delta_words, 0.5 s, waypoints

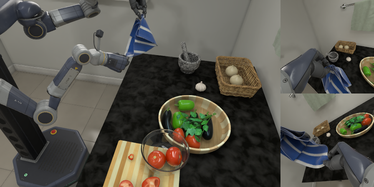R -64 533 832, 31 42 85, 88 22 -43, 0, tips 15 39 125, 17 51 126, 6 45 63, -10 41 57, -22 41 51. L 12 362 919, 36 89 -29, -79 12 -60, 0, tips 10 -39 123, 17 -53 125, 7 -45 63, -10 -43 56, -22 -41 51. Camera 734, 0 68 73, 100 -1 0

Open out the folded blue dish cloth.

R left 12 up 60 near 53 tipnear 19 ccw 7 tipright 4 open 1t502520492i504482492m500500500r500502499l501499500 L left 2 down 22 away 18 tipnear 3 cw 13t506485495i503514494m500500500r500500500l500500500
